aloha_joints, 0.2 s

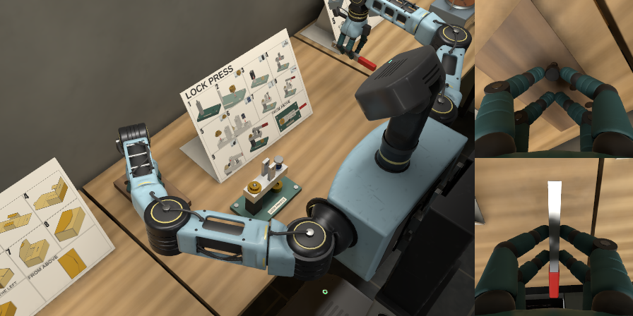R joints 97 76 -93 74 90 -94 92, 466 -538 148, 0 0 -100, -7 -100 0, 6, tips 19 -11 131, 19 12 131, -19 11 131, -19 -11 131. L joints 88 36 -98 66 92 -80 -102, 584 249 57, 0 0 -100, 67 75 0, 17, tips 19 15 131, 19 -19 131, -19 -5 131, -19 8 132. Torso joints 653. Base. Camera -129 648 1156, 43 -46 -78, -73 -68 0
[1.528, 0.631, -1.711, 1.157, 1.601, -1.404, -1.774, 0.15, 0.019, 0.015, 0.131, 0.019, -0.019, 0.131, -0.019, -0.005, 0.131, -0.019, 0.008, 0.132, 1.687, 1.334, -1.626, 1.292, 1.579, -1.633, 1.601, 0.06, 0.019, -0.011, 0.131, 0.019, 0.012, 0.131, -0.019, 0.011, 0.131, -0.019, -0.011, 0.131, 0.653, 0.000, 0.000, 0.000]

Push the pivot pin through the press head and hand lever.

[1.528, 0.631, -1.711, 1.157, 1.601, -1.403, -1.774, 0.00, 0.019, 0.002, 0.125, 0.019, 0.001, 0.123, -0.019, 0.014, 0.120, -0.019, -0.010, 0.122, 1.687, 1.334, -1.625, 1.293, 1.579, -1.634, 1.601, 0.00, 0.019, 0.002, 0.125, 0.019, -0.009, 0.121, -0.019, -0.009, 0.121, -0.019, 0.009, 0.121, 0.654, 0.000, 0.000, 0.000]
